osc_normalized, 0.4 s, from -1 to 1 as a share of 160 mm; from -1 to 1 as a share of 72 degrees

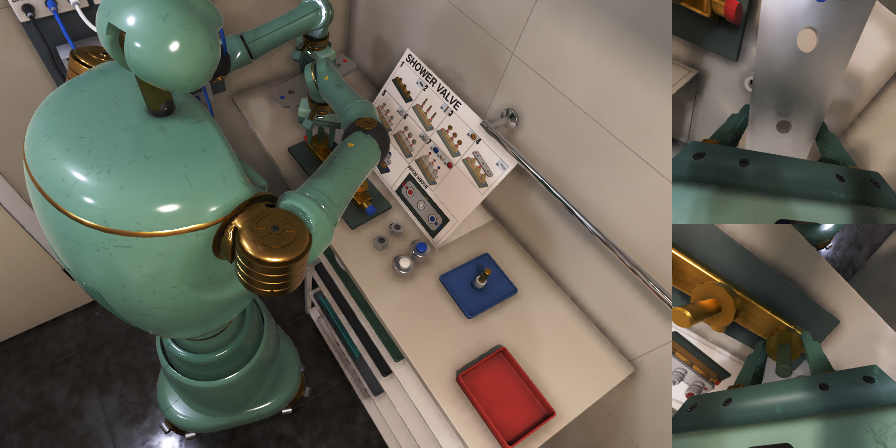R 493 97 870, 0 0 -100, -60 80 0, 47. L 615 251 908, 0 0 -100, 0 100 0, 84. Base. Camera -110 -510 1762, 42 36 -84, 71 -70 6

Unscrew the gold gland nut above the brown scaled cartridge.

[-0.001, 0.005, 0.001, -0.001, 0.001, 0.454, 0.33, 0.000, 0.000, 0.000, 0.000, 0.000, 0.000, -0.33, 0.000, 0.000, 0.000]
